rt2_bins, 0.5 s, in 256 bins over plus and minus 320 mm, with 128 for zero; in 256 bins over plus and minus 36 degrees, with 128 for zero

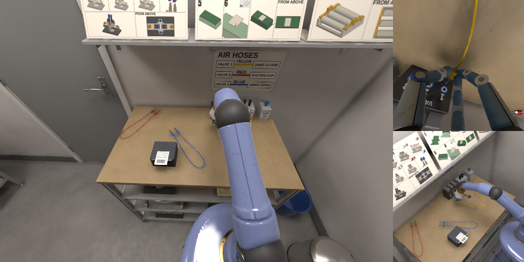R 699 65 52, 29 3 -96, 3 100 3, 7, tips 0 -24 146, 5 1 147, -5 1 147. Base. Camera 20 154 695, 68 3 -73, 4 -100 0

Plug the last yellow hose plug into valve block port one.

0 131 128 126 127 127 125 237 128 126 129 130 129 130 126 129 130 128 128 128
